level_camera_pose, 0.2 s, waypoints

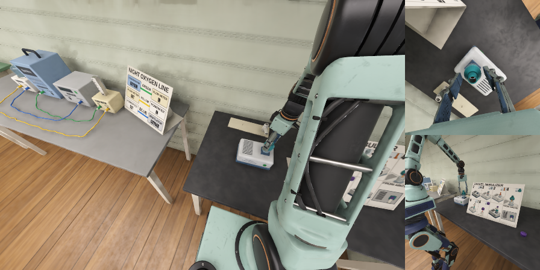R 323 554 383, 0 100 -1, -75 0 -66, 62. Base. Camera 708, 0 79 62, 100 0 0
R581639346500600499425500434062 B500500500

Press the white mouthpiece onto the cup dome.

R581635346500600499426500433062
